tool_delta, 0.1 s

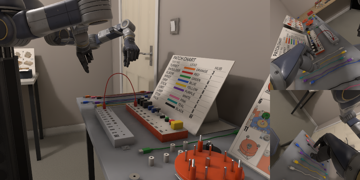R -243 129 1022, 25 96 9, -37 0 93, 11, tips 15 29 124, 15 66 125, 7 43 74, -10 40 66, -21 39 59. L -46 109 1098, -16 99 -6, -36 0 93, 11, tips 15 -28 124, 15 -65 125, 6 -43 74, -10 -40 66, -21 -39 59. Base. Camera 316, 0 22 98, 100 0 0

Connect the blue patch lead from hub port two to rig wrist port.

R500498500500500500501t500500500i500500500m500500500r500500500l500500499 L500498500500500500499t500500500i501500500m500500500r500500500l500500500
